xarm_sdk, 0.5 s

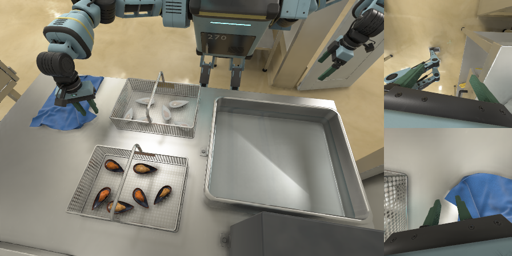R 619 -503 940, 8 3 -100, 40 -92 0, 35. L 265 419 956, -4 -21 -98, 98 -19 0, 110. Camera 987 -38 1514, -52 -9 -85, -15 99 -1
right.set_servo_cartesian([619.0, -502.8, 939.6, 179.8, -5.0, 23.4])
right.set_gripper_position(274)
left.set_servo_cartesian([265.2, 418.8, 955.5, 179.7, 12.4, 79.1])
left.set_gripper_position(850)

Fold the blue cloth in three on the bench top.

right.set_servo_cartesian([619.8, -502.7, 912.5, 179.8, -5.1, 23.2])
left.set_servo_cartesian([265.1, 418.9, 955.4, 179.7, 12.4, 79.1])
